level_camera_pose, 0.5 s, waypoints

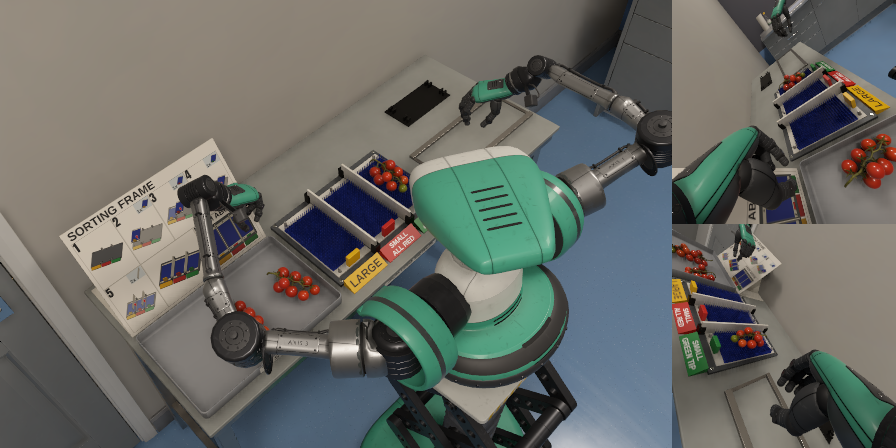R 312 1149 1264, -17 99 3, -97 -17 18, 26, tips 15 26 124, 21 68 125, 4 67 125, -13 68 121, -27 70 109. L -258 1163 956, 0 100 0, -62 0 -78, 10, tips 15 -29 124, 15 -64 125, 6 -44 74, -10 -40 66, -21 -39 60. Base. Camera 2189, -4 78 63, 100 5 0
R578787566483599503403483518026t500500500i500500500m500500500r500500500l500500500 L435791489500600500438500422010t500500500i500500500m500500500r500500500l500500500 B500500500

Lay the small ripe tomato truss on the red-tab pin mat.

Ri500499499r500501500l500501500 Li499500500r500499499l499500499 B463507501
